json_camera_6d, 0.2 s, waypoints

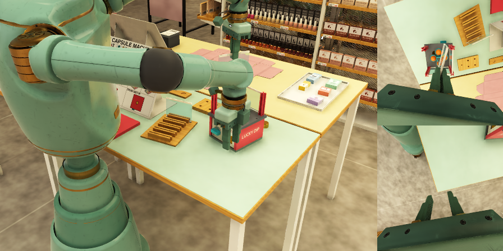R 122 47 1095, 0 86 52, 65 -40 65, 37. L 159 -245 1322, -1 86 52, -41 -47 78, 3. Base. Camera 831, 0 -85 -52
{"right": {"position": [0.122, 0.047, 1.095], "rotation": [-0.762, -0.331, 0.557, 0.648, -0.396, 0.651], "gripper": 0.037}, "left": {"position": [0.159, -0.245, 1.322], "rotation": [-0.913, 0.202, -0.355, -0.408, -0.474, 0.780], "gripper": 0.003}, "base": [0.000, 0.000, 0.000]}

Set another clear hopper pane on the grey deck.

{"right": {"position": [0.122, 0.047, 1.095], "rotation": [-0.762, -0.332, 0.556, 0.648, -0.396, 0.651], "gripper": 0.037}, "left": {"position": [0.200, -0.215, 1.317], "rotation": [-0.833, 0.285, -0.474, -0.553, -0.427, 0.715], "gripper": 0.000}, "base": [0.000, 0.000, 0.000]}
